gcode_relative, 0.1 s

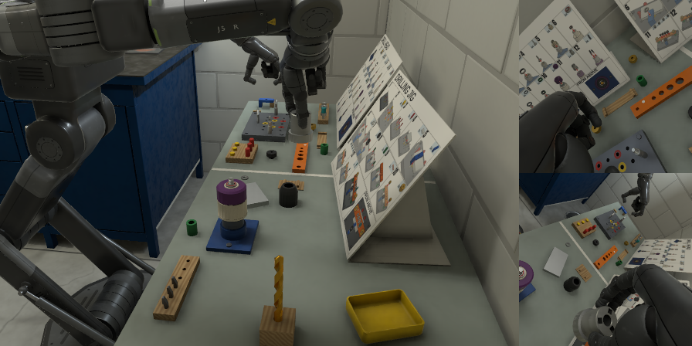R 563 -274 1080, 13 4 -99, -25 97 0, 27, tips 15 25 124, 23 66 125, 6 67 125, -10 43 56, -22 42 51. L 432 272 972, 0 -1 -100, -100 0 0, 33, tips 15 -14 108, 16 -80 109, 6 -44 74, -10 -41 66, -22 -40 60. Base. Camera 595 -978 1334, -13 88 -46, 99 14 -1

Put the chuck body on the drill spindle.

T1 G91 G1 X-12.9 Y1.9 Z-5.9 A0.2 B-0.4 C7.8 S12.2
T2 G91 G1 X0.0 Y0.0 Z0.0 A0.0 B0.0 C0.0 S32.8
